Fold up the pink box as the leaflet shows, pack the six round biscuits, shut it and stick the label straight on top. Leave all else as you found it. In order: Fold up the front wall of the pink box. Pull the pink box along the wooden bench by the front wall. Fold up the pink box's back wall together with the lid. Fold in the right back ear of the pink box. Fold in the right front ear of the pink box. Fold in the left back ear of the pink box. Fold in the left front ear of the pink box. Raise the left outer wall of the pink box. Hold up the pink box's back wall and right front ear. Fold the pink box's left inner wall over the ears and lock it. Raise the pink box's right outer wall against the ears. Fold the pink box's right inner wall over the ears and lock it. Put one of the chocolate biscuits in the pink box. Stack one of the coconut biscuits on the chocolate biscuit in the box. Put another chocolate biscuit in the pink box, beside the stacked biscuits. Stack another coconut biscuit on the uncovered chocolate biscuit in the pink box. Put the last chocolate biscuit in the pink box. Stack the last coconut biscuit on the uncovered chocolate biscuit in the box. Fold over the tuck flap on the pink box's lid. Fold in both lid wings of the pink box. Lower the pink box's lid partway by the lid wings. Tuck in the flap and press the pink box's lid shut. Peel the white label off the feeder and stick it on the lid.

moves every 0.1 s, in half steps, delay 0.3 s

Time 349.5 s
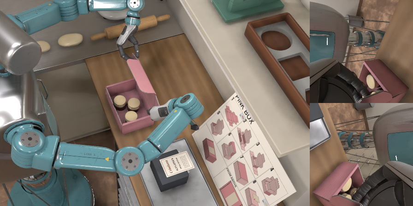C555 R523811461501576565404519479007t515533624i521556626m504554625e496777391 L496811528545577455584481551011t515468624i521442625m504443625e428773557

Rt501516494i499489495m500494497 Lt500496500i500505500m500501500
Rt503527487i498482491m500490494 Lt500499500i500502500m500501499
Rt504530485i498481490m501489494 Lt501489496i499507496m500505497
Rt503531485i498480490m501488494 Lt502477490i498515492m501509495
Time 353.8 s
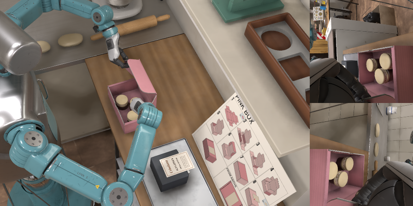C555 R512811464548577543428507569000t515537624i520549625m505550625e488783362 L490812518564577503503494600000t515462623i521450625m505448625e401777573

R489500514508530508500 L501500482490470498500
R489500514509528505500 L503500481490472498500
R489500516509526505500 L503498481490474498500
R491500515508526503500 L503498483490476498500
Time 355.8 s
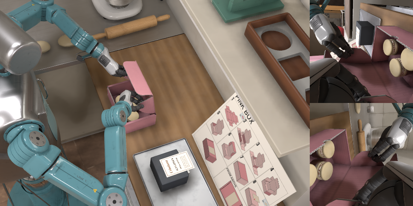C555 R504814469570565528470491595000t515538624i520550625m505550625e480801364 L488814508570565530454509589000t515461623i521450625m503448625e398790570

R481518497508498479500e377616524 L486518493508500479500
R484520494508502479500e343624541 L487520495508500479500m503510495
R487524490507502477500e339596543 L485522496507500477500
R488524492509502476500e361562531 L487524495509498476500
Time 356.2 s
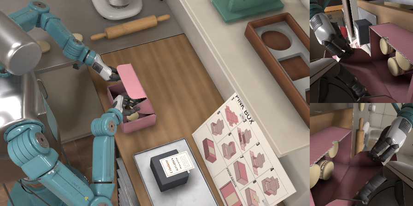C555 R501817468579551533468489594000t515539624i520550625m505550625e463818364 L485817507579551533456510589000t515461623i521450625m502449625e391797568

R490522493508502479500e396534517 L489522496509498481500m501512493
hold
L499506498501500497500
hold
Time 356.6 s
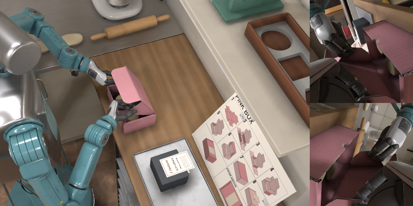C555 R498820467586536535467488594000t515539624i520550625m505550625e436832370 L482821506586536537457511590000t515461623i521450625m505448626e384805565

Lm499513493
R500502500 L500502500500500500500
R497510499504500489500e474502496 L497510499503500492500
R492522497506500480500 L492522497507502482500
R489528494508498474500e450498481 L488528499512502477500m498514492e460530478
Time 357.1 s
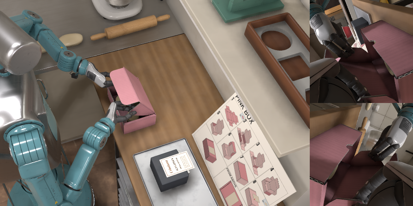C555 R498821467587535535467489594000t515539624i520550625m505550625e434832370 L482821506586534537457511590000t516461623i521450625m507448625e383805564

R490526493507496477500 L488528499512502477500
R493524494506498480500e472494482 L493524499511502480500
R494520496505498482500 L496522500510502483500m500512493
R497512497504500489500 L496514502506502489500
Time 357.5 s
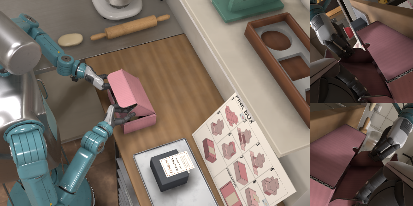C555 R496825466591519538464489592000t516539624i520550625m505550625e426832366 L480825505591519537460511591000t515461623i521450625m505448625e376811560

R499506498502500495500 L498508501
Rt505529485m501485491
hold
hold
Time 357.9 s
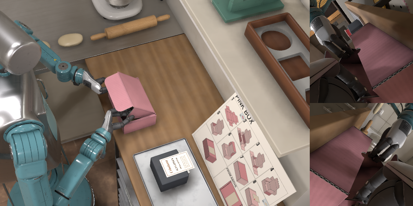C555 R496827465592510539462490592000t516539624i520550625m505550625e424831364 L479827505593510536463510592000t515461623i521450625m504448625e371815557

Rm502488493 Lt504483493i499510495m501507496
Lt501497499i500502499m500501499
Lt500501500i500499500m500499500
Ri499484492m503490495 Lt500501500i500498500m500499500
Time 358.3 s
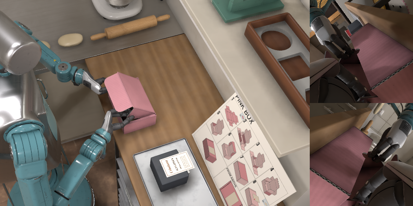C555 R496828465592510539462490592000t515539623i520550625m502550625e424831363 L479828505593510536463510592000t515461623i521450625m504448625e371815557

Lt500501500i500498500m500498500
Lt501501500i500497500m500497500
Rt504529486i497487494m503490494 Lt501507500i500490500m500490500
Ri497488495 Lt502514500i500485501m500486500
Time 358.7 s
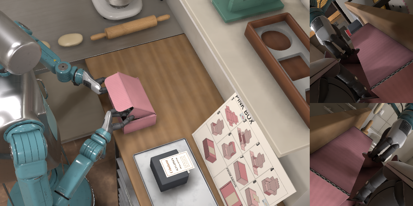C555 R496827465592510539462490592000t515539623i522550625m501550625e424831364 L479828505593510537463510592002t514464624i521448625m504447626e371815557

Ri497487494m504489494 Lt501514500
Ri499483492m504488493 Lt500506501
Rm503486492 Lt500499501i500497500
Ri500480490m499480487
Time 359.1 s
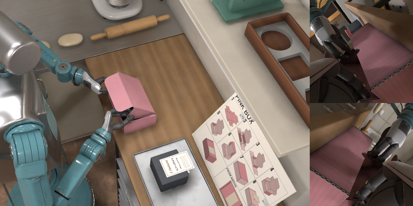C555 R496827465592510539462490592000t515540623i521551626m502551626e424831364 L479828505593510536463510592027t515475624i521435626m504434625e371815556

Ri499482492 Lt500498500
Ri499484492m502485490
Ri498487494m502487492 L495498498
L482498493
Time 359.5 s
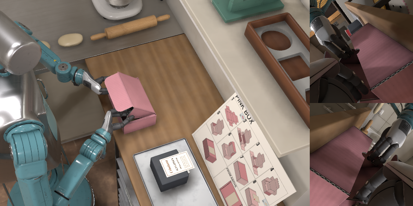C555 R496827465592510539462490592000t515538624i522550625m503550625e424831364 L479828505593510536463510592029t515475625i521432626m504432625e371815556

Ri499485493 L468498488
Ri497487494 L463496486
Ri498486493 L463496495
Ri501480490m503487492 L465496515
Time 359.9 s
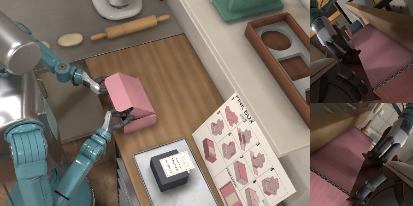C555 R496827465592510539462490592000t515539624i522550625m502551625e424831364 L477828504593510536463510592029t515475625i521432626m504432625e368815556

L471498539
Ri500482491 L485498555e472460530
Ri498486493m502486491 L497498552
Ri498487494 L503498531
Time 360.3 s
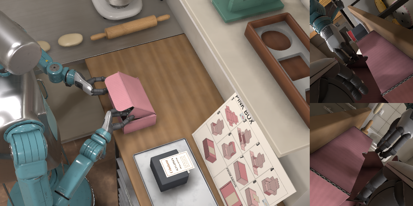C555 R496827465592510539462490592000t514539623i520550625m503551625e424831364 L469827505593510536463510592029t515475625i521432626m504431625e361811559

Ri496489496m502485491
Ri494493498m501485491
Ri496488495
Ri498484492m502485491
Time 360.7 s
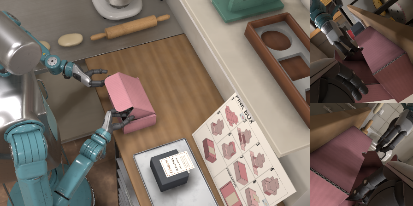C555 R496827465592510539462490592000t515539624i524550625m504551625e424831363 L468826514593510536463510592029t515475625i521432626m504431625e359806562

L501500502499500503500t500503500i500497500m500497500
Ri498486493 L504496514494500516500t500508500i500492500m500492500
Rt507530485i501483491 L508490523491500528500t500508500i500492500m500492500
L511486526487500534500
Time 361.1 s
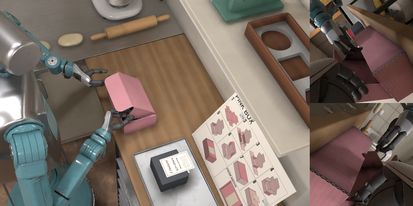C555 R496827465592510539462490592000t514538624i520549625m504550625e424831364 L468826514593510536463510592029t515475625i521432626m504431625e359806562

L513486525486500537500
Ri500485492 L514482522486498537500
Ri499486493 L515478520483498536500
L515476515482496534500
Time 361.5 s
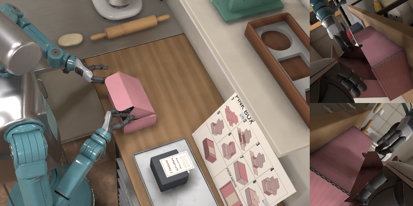C555 R496827465592510539462490592000t513538624i520549625m504550625e424831364 L470825518589530535461510591044t515483625i521424626m504423626e366795571

Ri498488495 L516474512482494534500
Rt506530485i495493497 L518470507480494535500
L519468505480492533500
Rt507530486i496489495 L519466498480490533500
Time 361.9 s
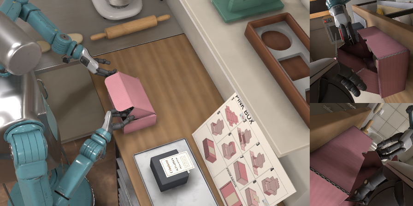C555 R496827465592510539462490592000t514538624i526548625m504550625e424831364 L473821522577555532456510589045t515483625i521423626m504423626e373784576

Rt507529486i498485493 L519466494479488531500
L521466488478486529500
Ri499483492 L522466486480486529500
Rt508529486i502480491 L520466480480484529500
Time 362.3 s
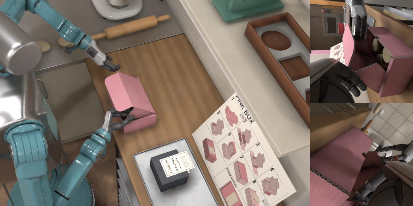C555 R496827465592510539462490592000t514539623i520551625m504551625e424831364 L476814522558577526447511584045t515483625i521423626m504423626e383778577

Ri501481491 L520466476479480527500
Ri498486494m502485491 L518468472480478524500e558484488
L519470468481478521500
L518472466480476520500
